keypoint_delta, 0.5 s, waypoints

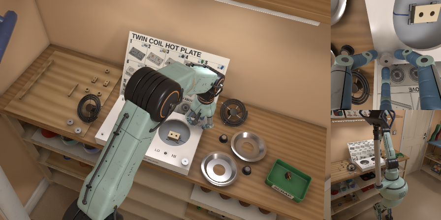R 182 952 655, 0 100 1, -57 -1 82, 37, tips 0 -26 146, 23 13 147, -23 13 146. Base. Camera 1030, 4 80 60, 100 -5 0

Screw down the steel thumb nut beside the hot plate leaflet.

R500500500528499558472500442i501500500m500500500
